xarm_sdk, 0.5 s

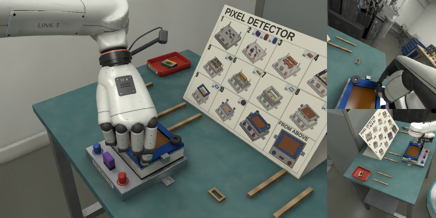R 455 -123 95, 1 -1 -100, -54 -84 0, 8, tips 23 46 176, 22 87 178, 10 64 89, -14 61 79, -31 60 72. Base. Camera 68 -517 611, 61 52 -59, 64 -77 -2
arm.set_servo_cartesian([454.9, -123.3, 95.5, 179.8, -0.5, -32.8])
arm.set_gripper_position(48)
arm.move_thumb(22.8, 46.5, 176.4)
arm.move_index(21.8, 87.3, 178.0)
arm.move_middle(9.6, 63.8, 88.6)
arm.move_ring(-14.2, 61.2, 79.0)
arm.move_little(-31.2, 59.6, 71.8)
base.move(0.0, 0.0, 0.0)

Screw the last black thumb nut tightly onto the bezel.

arm.set_servo_cartesian([454.2, -123.1, 95.1, 179.9, -0.2, -34.6])
arm.set_gripper_position(0)
arm.move_thumb(23.8, 68.5, 168.4)
arm.move_index(25.8, 63.3, 169.0)
arm.move_middle(9.5, 63.9, 88.6)
arm.move_ring(-14.4, 61.6, 78.7)
arm.move_little(-30.4, 59.2, 72.3)
base.move(0.1, 0.2, 0.0)
